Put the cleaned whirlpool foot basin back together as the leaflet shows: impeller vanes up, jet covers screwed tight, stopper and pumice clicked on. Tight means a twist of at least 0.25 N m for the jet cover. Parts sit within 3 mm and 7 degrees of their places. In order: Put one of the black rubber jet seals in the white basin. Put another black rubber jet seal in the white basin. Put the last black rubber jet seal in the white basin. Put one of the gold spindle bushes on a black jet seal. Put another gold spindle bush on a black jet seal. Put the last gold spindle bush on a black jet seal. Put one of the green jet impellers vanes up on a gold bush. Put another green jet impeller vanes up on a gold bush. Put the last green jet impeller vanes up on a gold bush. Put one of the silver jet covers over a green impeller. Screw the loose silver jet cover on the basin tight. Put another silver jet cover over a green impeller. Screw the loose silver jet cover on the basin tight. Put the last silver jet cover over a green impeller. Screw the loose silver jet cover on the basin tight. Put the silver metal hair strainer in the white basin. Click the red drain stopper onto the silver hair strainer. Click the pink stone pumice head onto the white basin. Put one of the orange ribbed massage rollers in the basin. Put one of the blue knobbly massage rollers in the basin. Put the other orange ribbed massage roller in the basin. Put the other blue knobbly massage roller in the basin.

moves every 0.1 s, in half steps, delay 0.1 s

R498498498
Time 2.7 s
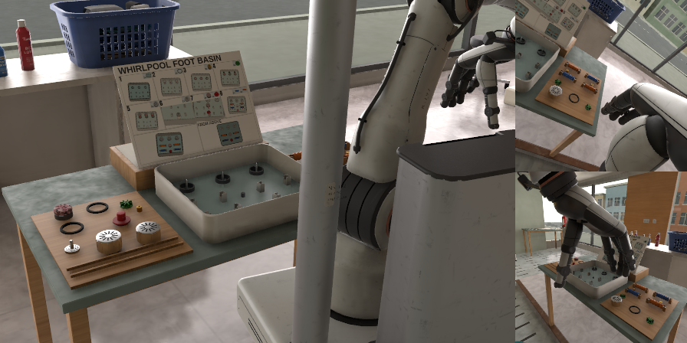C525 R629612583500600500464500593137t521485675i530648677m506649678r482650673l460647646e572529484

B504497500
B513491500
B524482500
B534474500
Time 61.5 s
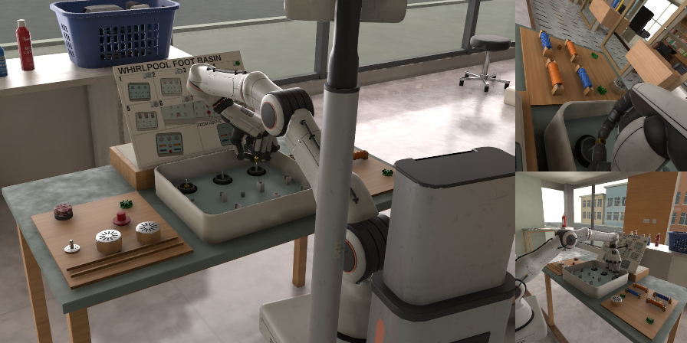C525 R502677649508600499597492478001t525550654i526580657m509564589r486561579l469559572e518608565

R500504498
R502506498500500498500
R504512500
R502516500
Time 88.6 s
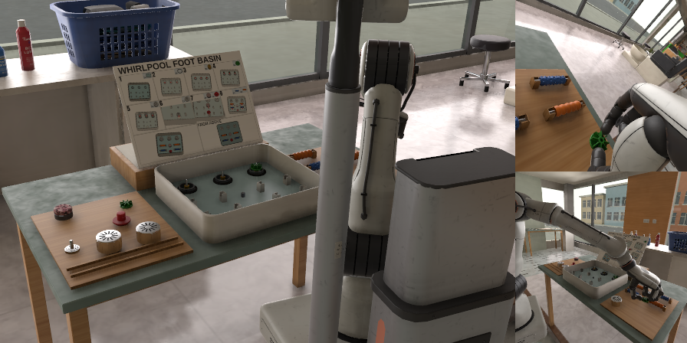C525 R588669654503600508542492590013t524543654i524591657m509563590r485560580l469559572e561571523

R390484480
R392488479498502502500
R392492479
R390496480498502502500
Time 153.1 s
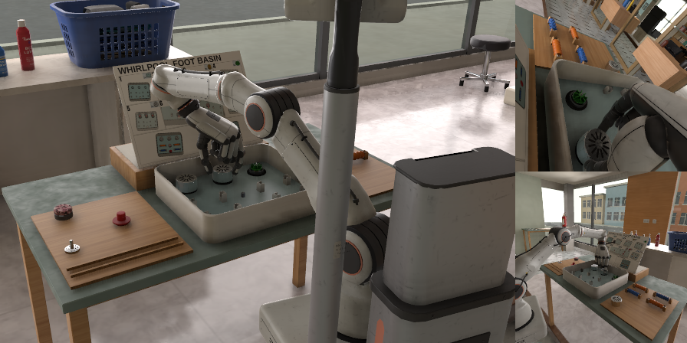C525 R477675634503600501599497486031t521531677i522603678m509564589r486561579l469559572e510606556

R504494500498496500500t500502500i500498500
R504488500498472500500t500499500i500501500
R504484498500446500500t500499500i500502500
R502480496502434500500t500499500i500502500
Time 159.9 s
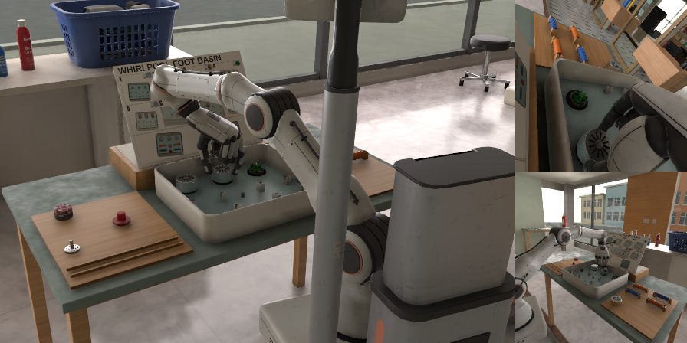C525 R477676634503600500599497486032t521531677i522603678m509564589r485561579l469560572e510606556

hold
R506496500
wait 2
R504494500t503514498i501487498
R504492500500496500500t501506499i500495499
R506486500500472500500t500499500i500501500
R506482498502448500500t500499500
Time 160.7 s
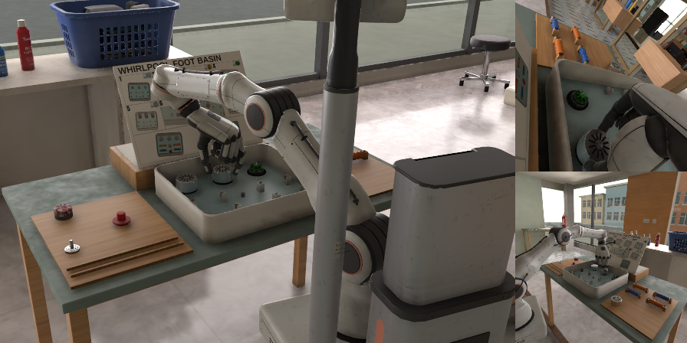C525 R478675635503600499600497495035t522528677i521603678m509564589r485561579l469560572e511603554

R502480496502436500500t499500500i500502500
R502482496500428500500t499500500i500503500
R502482498500420500500t499498499i500505500m500500501r500500501l500500501
R502484498502416502500t499496499m500499507r500500504l500500504
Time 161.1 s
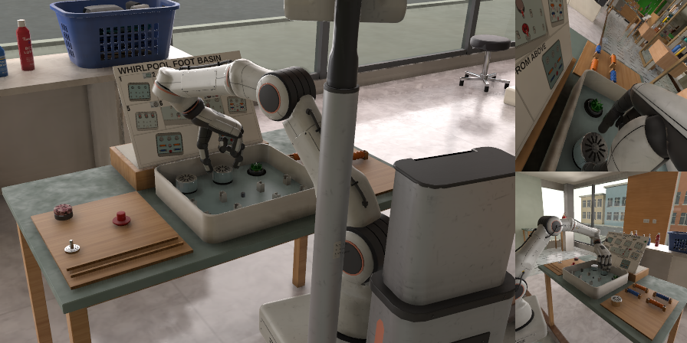C525 R478671635504600501588496548039t521526677i521607678m509564589r485561580l468560573e519587541

R502490496502414502500t500497499m500499508r500499506l501497507
R502494496502412502500t500499500m500500508r500497509l502495506
R502496496502412502500m500499508r500499505l501497505
R502498496502414504500m500499507r500500503l501498504
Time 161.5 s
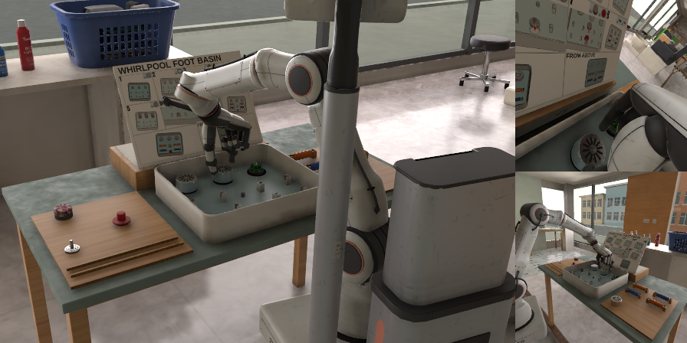C525 R478671635503600502547497588042t521523676i521609678m509563598r486559588l469556580e530578531

R502498496502422504500m500499505r500500503l501500503
R504496496500438504500l501500503
R504496496500450504500r500499502
R504496498500454502500m500500501r500499502
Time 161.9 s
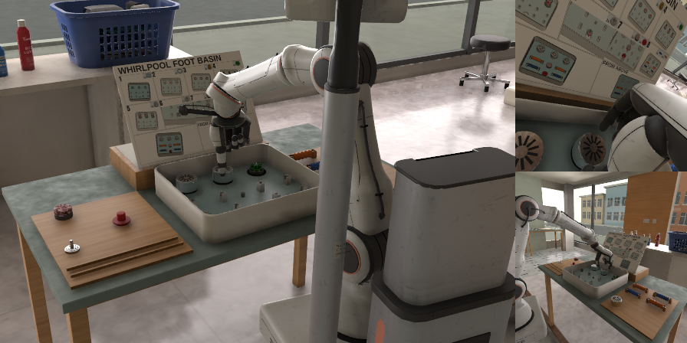C525 R478671634501600503494497600041t521523676i521609678m509562605r486559592l470555584e542572522

R504498500500456502500
R504498500500458504500r500499501
R504498500500462504500r500499501
R502496500500464502500
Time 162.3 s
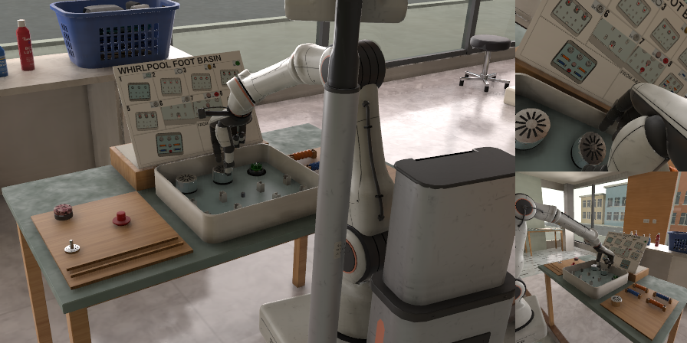C525 R478671634499600503462497593041t521523676i521609678m509562605r486557593l470555585e545571521

R502498498500466502500
R502498498500466502500
R502500500500464502500
R502502500498462502500
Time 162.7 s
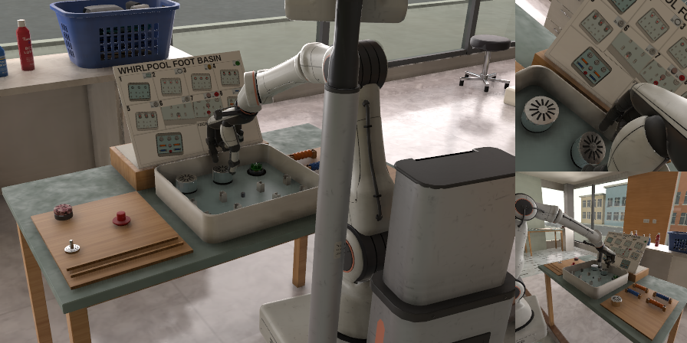C525 R479671634499600503436497577041t521523676i521609678m509562605r486557594l470555585e547572523

R502504500498460502500
R500506500498458504500
R500506498498456504500
R502506500498454502500
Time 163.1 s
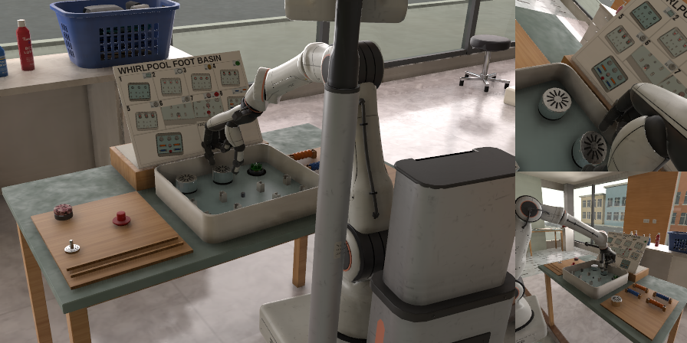C525 R479672635498600502417497556041t521523676i521609678m509562605r486557594l470555585e547573528

R502508500498444502500
R500512500498434502500
R500512500498438502500t500505500i500496500
R500508498498464502500t500506500i500495500
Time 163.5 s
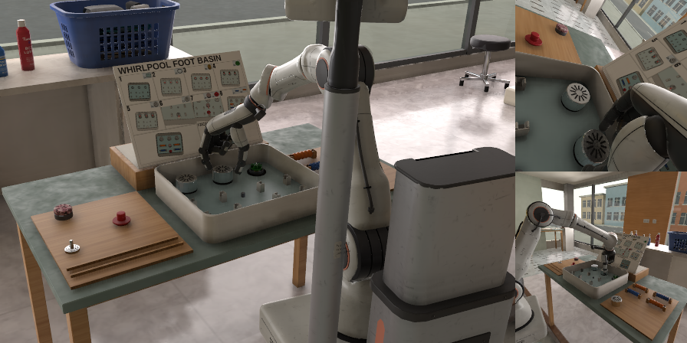C525 R478674635497600501401497510040t521524677i521608678m509562605r486557594l470555585e544579542

R502504498i500495500
Rt500505500i499500500
R502500498498510500500
R500500498498538500500t500501500i500498500
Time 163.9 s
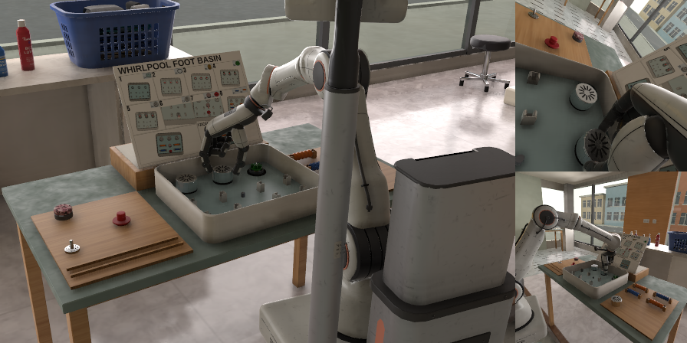C525 R478675635496600501400496507034t521529677i521606678m509562605r486557594l470555585e544580544

R500500498500564500500t501506499i501490499m500500498r500501498l500501498
R500498498502568500500t502514497i502484497m500499495r500500496l501500496
R500496498502554500500t502517497i502483497r500500496l501501496
R502496498502546500500m500500495r500500496l501501496
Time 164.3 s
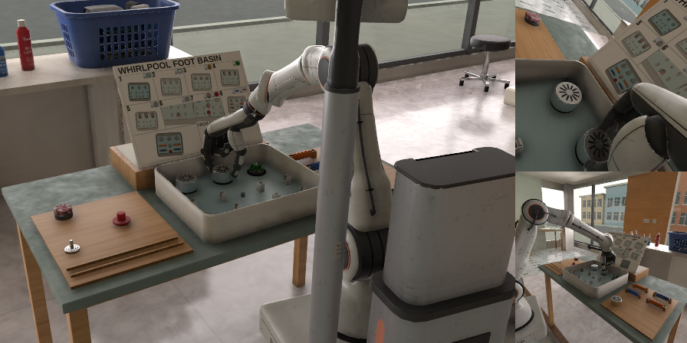C525 R478676635497600500414497551030t521531676i521603678m509561601r486557590l470556581e546575532

R502496496502542500500t502518497i502483497m500500495r500500496l501501496
R502496496502540500500m500500496r500501496
R500496498502540498500t502517497m500500496r500501496l500501497
R500496498502536498500m500500496r500501496l500501497
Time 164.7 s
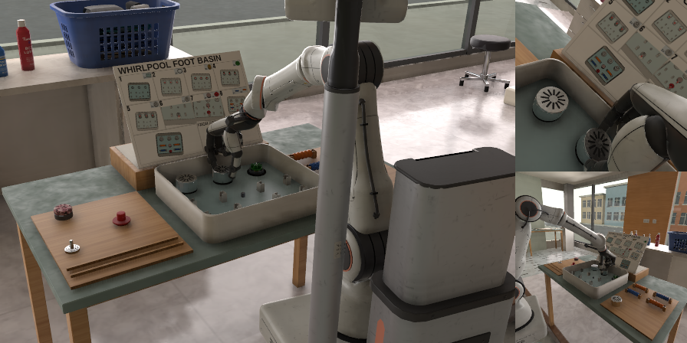C525 R479676634497600501432497573030t521532676i522603678m509562596r486558586l470557577e546573527

R500496498502532500500m500500496r500501496l500501497
R500496498502532500500m500501496r499501497l500501497
R500496498502534498500
R500496498502534498500t502516497m500502498r499502498l500501499
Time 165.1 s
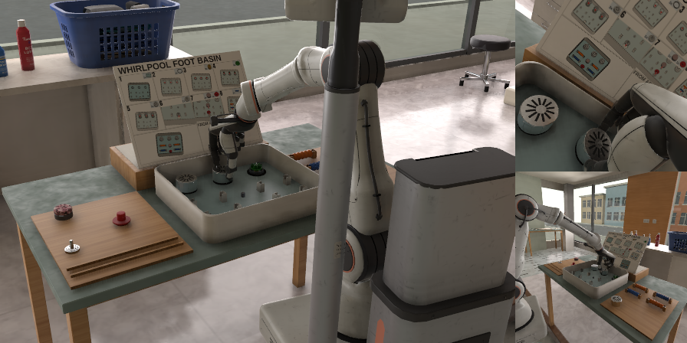C525 R479676634497600502453497588030t521531677i522603678m509562591r486559581l469558573e546572523

R500496498502532498500
R500496498502536498500
R500498500502542498500
R500498500502544498500
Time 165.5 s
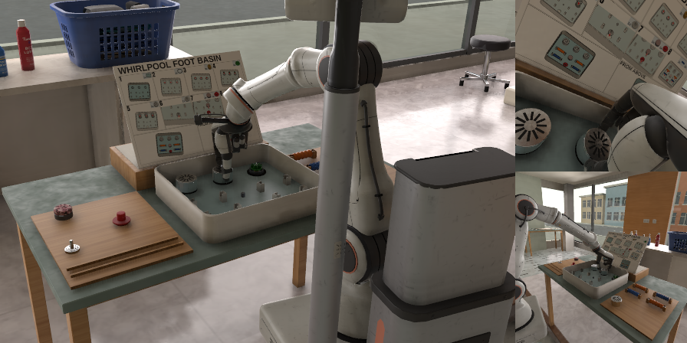C525 R478676634498600503479497598031t521531677i522603678m509564589r485560580l469559573e544572522

R500496500500544498500
R500496500500552498500
R500498500502568498500
R500496502502582498500t501516497i501485497r500501499
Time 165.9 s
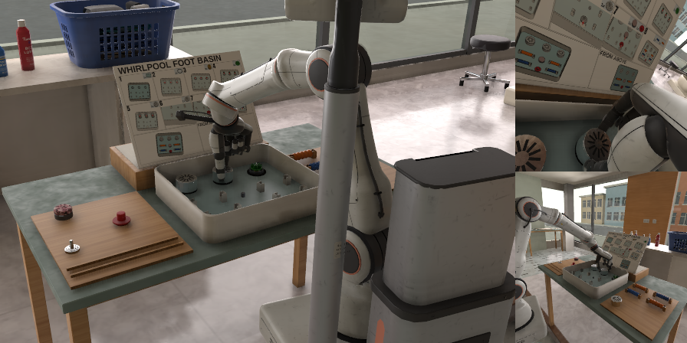C525 R478676634499600503517497598031t521531677i522603678m509564589r485560580l469559573e540573524

R500496502500586498500
R500498502500588498500
R500498502500588496500t502516497i502486497
R500498502498586496500
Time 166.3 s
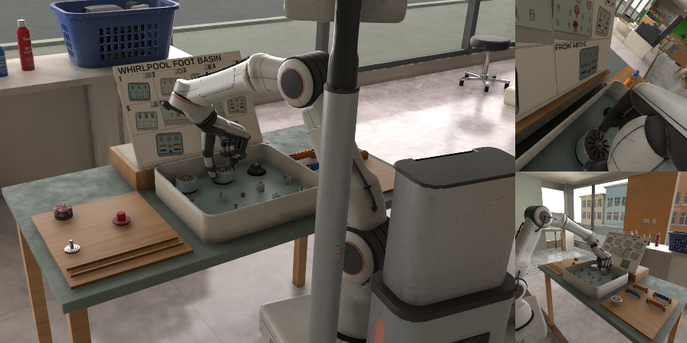C525 R478676634502600503579497561032t520530677i521602678m509564589r486561580l469559573e523583537

R502498502498584498500i502487498
R502496502498576498500
R502496502498566498500
R504498502498564500500
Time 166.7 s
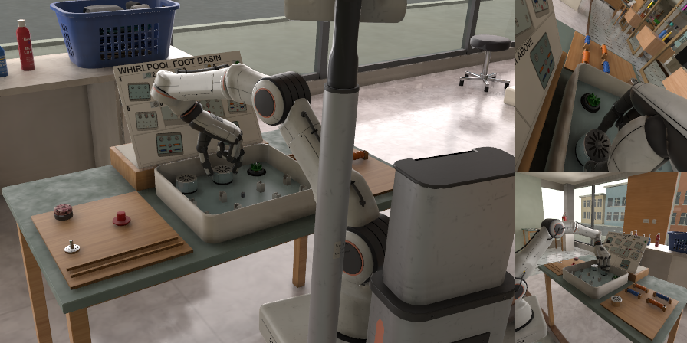C525 R478676634503600501599497513032t520530677i522602678m509564589r486561580l469559573e514595548

R504498502500548500500
hold
R504496500498504500500t505515497i501488497
hold
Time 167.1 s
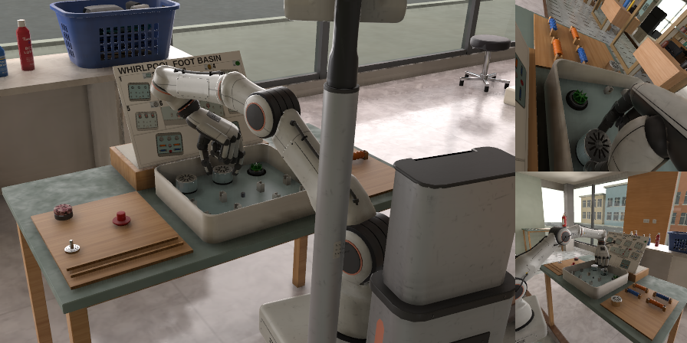C525 R478676634503600500599497486032t519530677i522602678m509564589r486561580l469559573e510605556

Rt504514498
Rt503516497i501487497
Rt501508499i500494499
R504492502t499500500i501500500
R504488502500484500500t500499500i501501500
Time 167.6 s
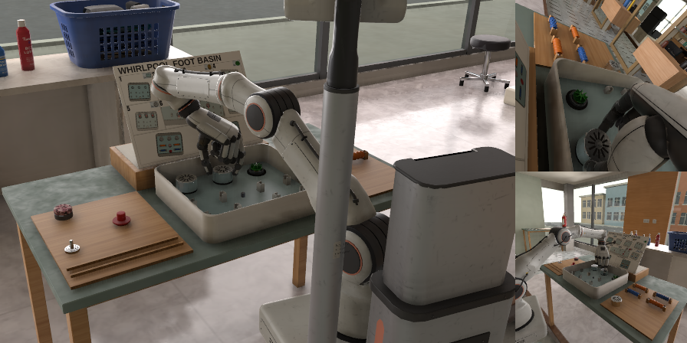C525 R478676634503600500599497486033t521530677i521603678m509564589r486561580l469559573e510606556

R504484500500456500500t500499500i500501500
R502482496502438500500t501499500i500502500
R502482496502430500500t500498499i500503500
R502482498500422500500t500497499i500504500m500498506r500497504l500500503
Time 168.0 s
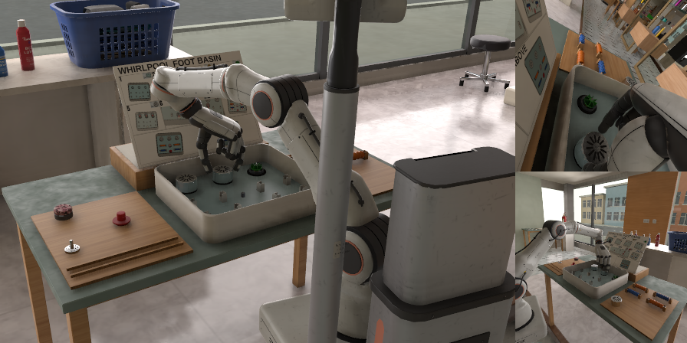C525 R478673635504600501596496528038t521526677i522605678m509564589r486561580l469559573e515593546

R502482498500416502500t500497500i500503500m500497510r500497509l500499505
R502486496502414502500m500498511l500498504
R502492496502414502500t501500500i500501500m500500509l501497507
R502496496502414502500r500500503l501499504
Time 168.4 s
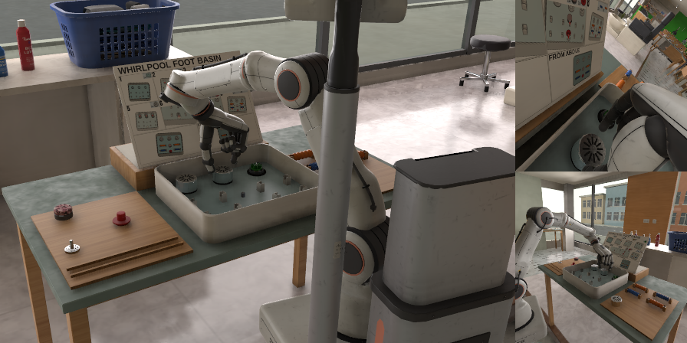C525 R478671635503600502560497580041t521523677i522608678m509561602r486558588l469557579e529579532

R504498498502412502500t500501500m499501503r500500503l500501504
R504496496502418504500r500500503l501500502
R504496496502432504500m500500501r500500503
R504496498500444504500l501499501
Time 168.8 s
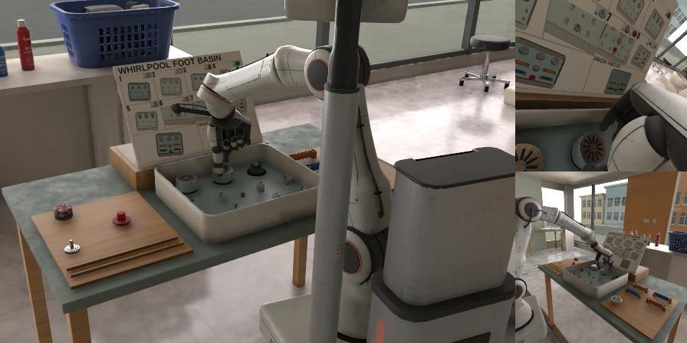C525 R478671634501600503509497600041t521524676i522609678m508562605r486557592l469557583e539573524

R504498498500448504500l500499501
R504496500500452504500r500500501l500499501
R504496500500458502500
R502496500502464502500
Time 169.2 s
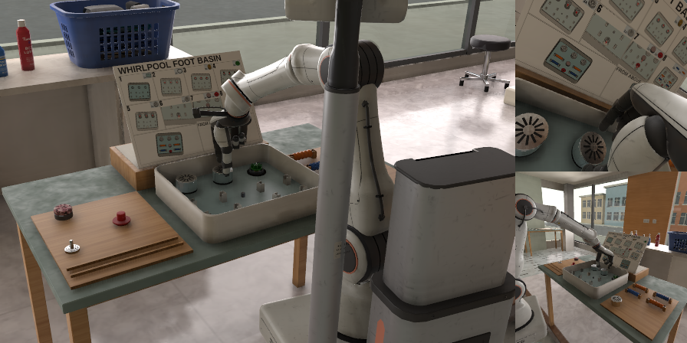C525 R478671634500600502467498594040t521524676i522609678m509562605r486557594l469555584e545571521

R502498500500466502500
R502498500500464502500
R502498500500464502500
R504498500500464502500
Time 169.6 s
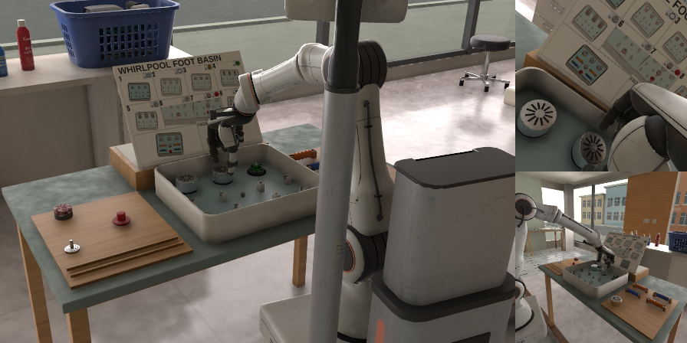C525 R478671634499600503443497582040t521524676i522609678m509562605r486557594l469555584e547571522

R502498500498462502500
R502498500498460502500
R502498500498460502500
R500498500498460502500
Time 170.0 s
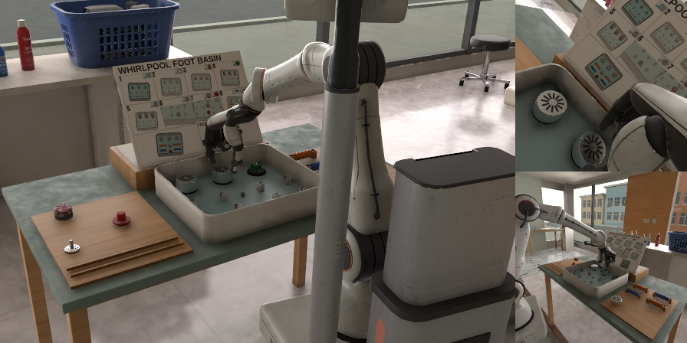C525 R479671634498600502422497562040t521524676i522609678m509562605r486557594l469555584e547573527

R500502500498454502500
R502506500498444502500
R502510500498438502500
R502512500498430502500
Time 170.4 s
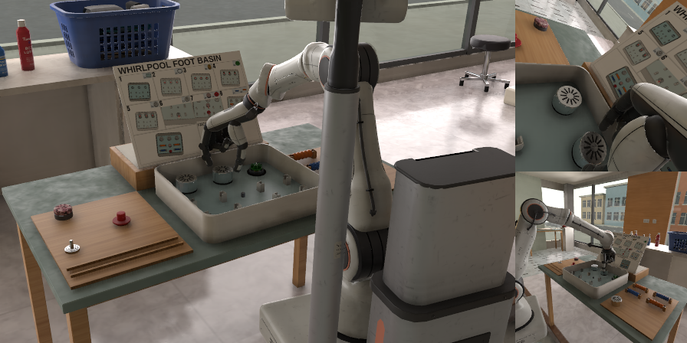C525 R478671635498600502405497532040t521524676i522609678m509562605r486557594l469555584e546575534

R500514500498418502500
R502514500496422502500t500505500i500497500
R502512500496454500500t500506500i500496500
R502506500i500496500
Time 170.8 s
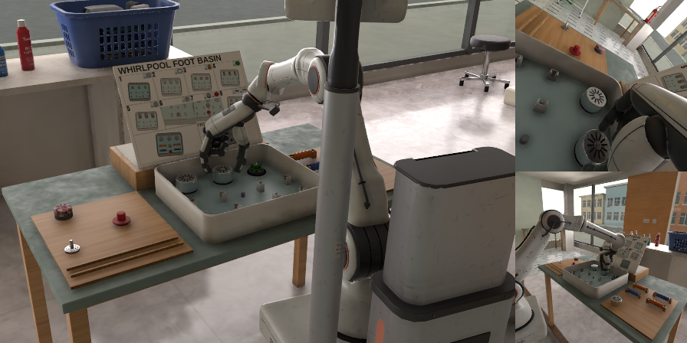C525 R478675635496600500403497477037t521526677i522607678m509562605r486557594l469555584e542584550

R500502498t500504500i500496500
R500502498498512500500t500505499i500495499
R500500498498546500500t501514498i501486498m500500496r500500496l501501497
R502500498500574500500t502523495i502478496m500499495l501501496
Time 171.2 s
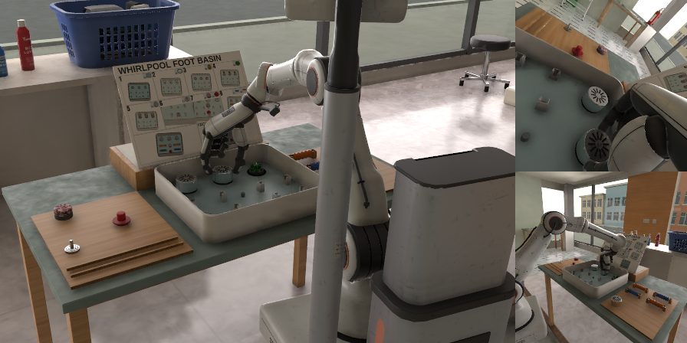C525 R478676635497600499402497483033t521529676i522604678m509562605r486557594l469555584e542586552

R502498496502580500500t503525494i503477495m500500495r500500496
R502498496502576500500t503526494i503476495m500500495r500500496l501501496
R502498498502570502500m500500496r500500496
R502498496504556500500m500500496r500501496l501501497
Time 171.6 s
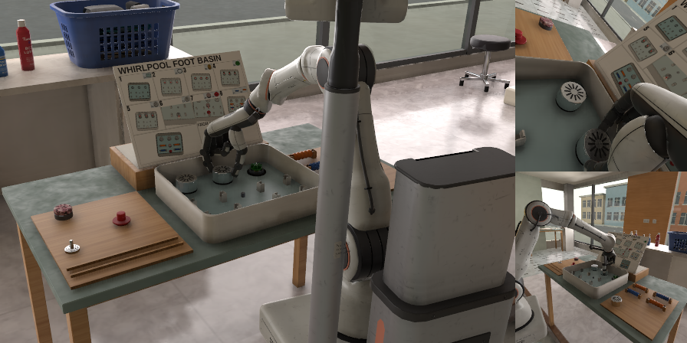C525 R478676635497600499409497540031t521531676i522603678m509562598r486557588l470557579e545577537

R502500496504544498500m500500496r500501496l500501497
R500500498502538498500m500500496r500501496l500501497
R500500498502536500500m500500496r500501496l500501497
R502500498502536498500
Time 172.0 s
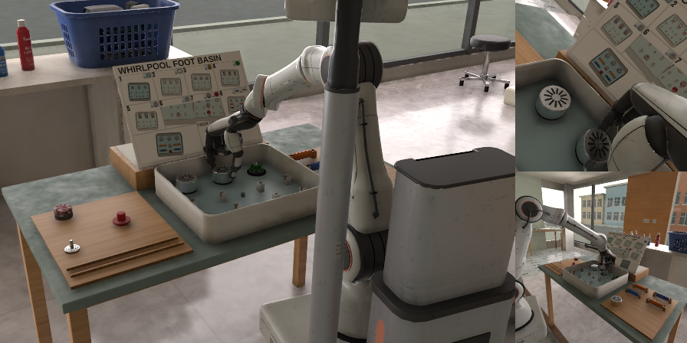C525 R478676635497600501427497569031t521531676i522603678m509561593r486558583l470558575e546573528

R500500498502536498500m500502498r499502498l500501498
R500500498502534498500
R500500498502532498500
R500500498500532498500t503525495i502477495m500501499r500502499
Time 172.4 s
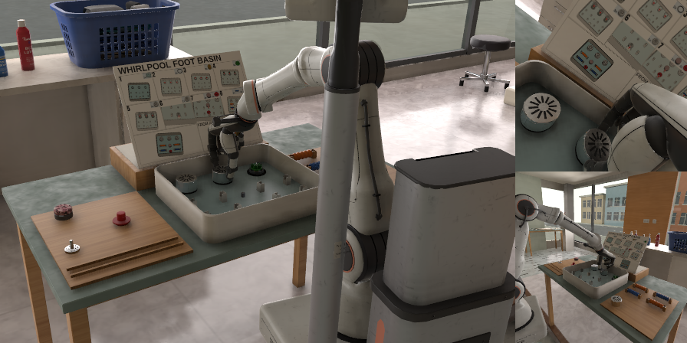C525 R478676634498600502451497587032t521531676i522603678m509563590r486560580l469559573e546572523

R500500498500534498500
R500500500502534498500
R500500500502536498500t503524495i503478495
R500500498500542498500t503523495
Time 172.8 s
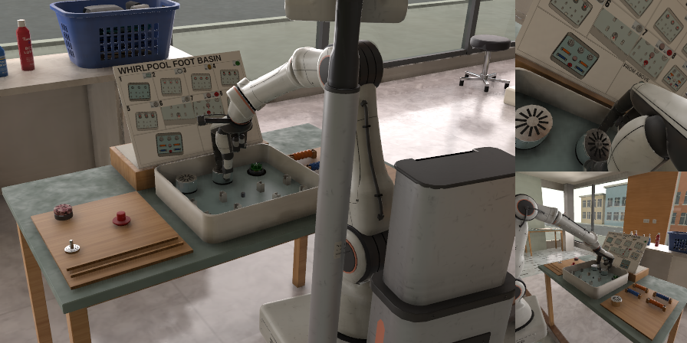C525 R478676634498600503475497597032t521531676i521603678m509564589r486561580l469559572e544572522

R500500500500548498500i503479495
R500500500502550498500
R500500500502556498500t502523495i502479496
R500500500500572498500
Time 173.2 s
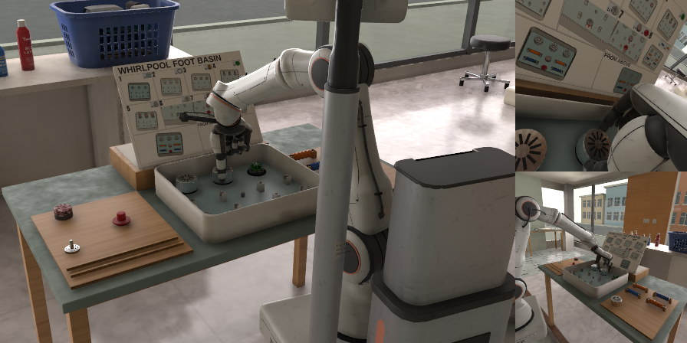C525 R478676634499600503515497599032t522530676i521603678m509564589r486561580l469559572e539573524

R500500502500584498500
R500500502500588496500
R502500502500588496500
R502500502498586498500t502522496i503481496
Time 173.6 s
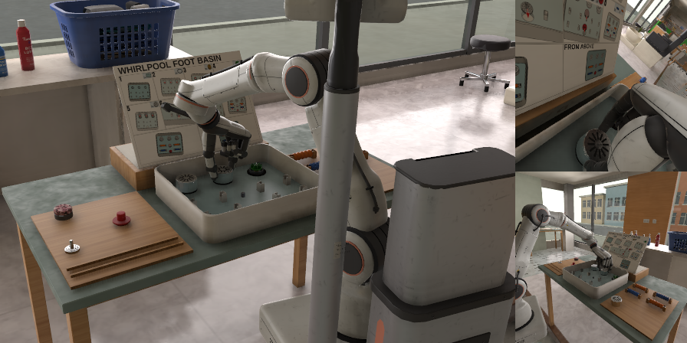C525 R478676634501600503566497575032t521530676i521603678m509564589r486561580l469559572e529579532

R502500502498584498500
R502500502498580498500t503521496i502482496
R502500500498574498500t505521496
R504500500498568498500t507521496i501483496
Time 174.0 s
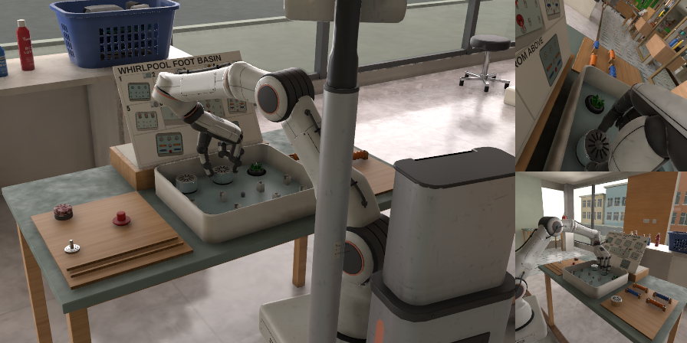C525 R478676634503600502599497516032t516530676i522602678m509564589r486561580l469559572e514596548

R504500502498562500500t510520496
R504498502498536500500
R504498500498514500500
Rt510521496i501484497
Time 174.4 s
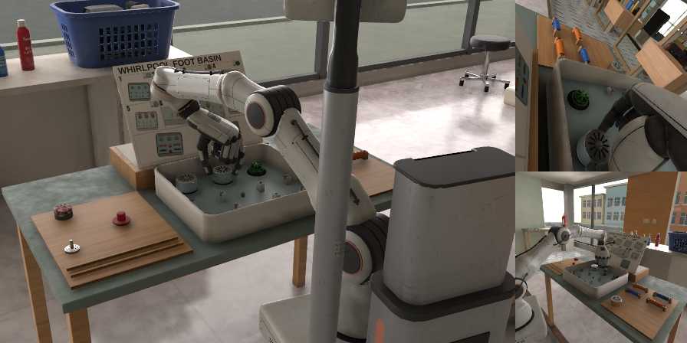C525 R478676634503600500599497488032t517530676i522602677m509564589r486561580l469559572e510605556

R504498500500502500500
hold
hold
R504496500t508515498i501488498
R504492500500500500500t502504500i500497500
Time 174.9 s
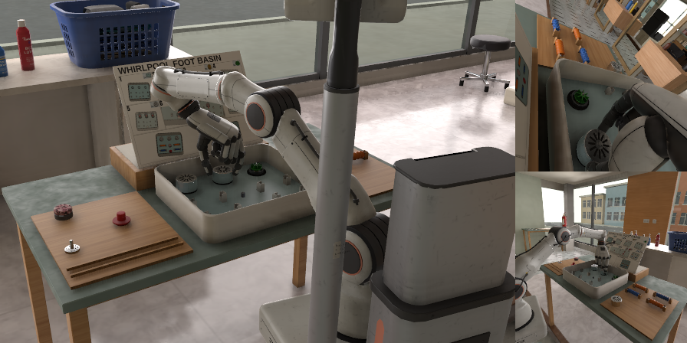C525 R478676634504600500599496488032t517530676i522602678m509564589r486561580l469559572e510605556

R504484500500480500500t500499500i500501500
R504480498500458500500t500499500i500501500
R504488498500448502500t499499500i500501500
R502504498500448502500t504507500i500497500m500498516r500496514l501496512
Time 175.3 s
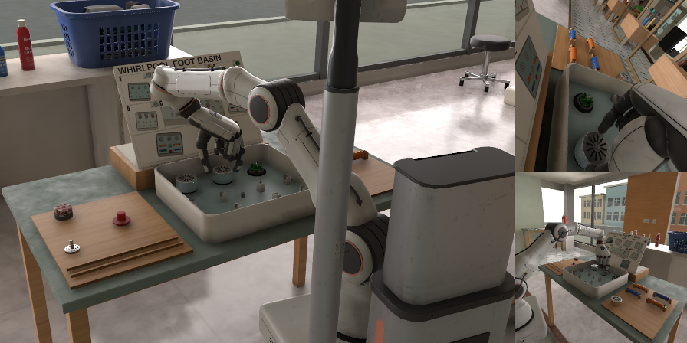C525 R478674635503600500599497516036t517526677i522604678m509564589r486561580l469559572e513596549

R502510498502470500500t505518497i501487498m500498513r500496511l501496510
R502506498502490500500t505528494i502477495m500499505r500499504l501499504
Rt503530493i503474494m500500495r500500496l501501496
R504504500500504500500t503527494i503476494r500500496
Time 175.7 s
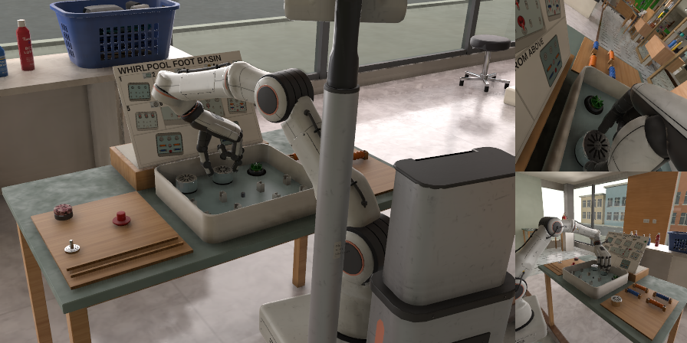C525 R478675634503600501596497529031t519530677i521602678m509562600r486558589l470556580e515593546

R504504500500524500500t502525495i503478495m500500496r500501496l501501497
R504506500500544500500t503524495i503479495m500500496r500501496l500501497
R504506500500554500500t505523496i502480496m500500496r500501496l500501497
R504506498500554500500t509522496i502481496m500500496r499501496l500501497
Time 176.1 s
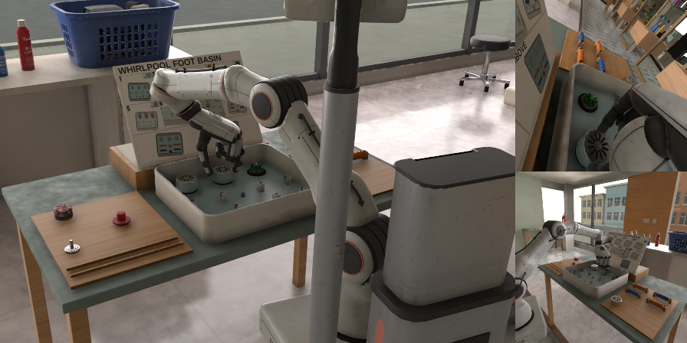C525 R478675635503600501600496508031t513530676i522602678m509562594r486559583l470557576e513597550

R504504500498534500500t512521496i501482496m500501497
R504504502498512500500t512519497i501483497r499502498l500501498
Rt513517497m500502498l500501499
Ri501484497r500502499
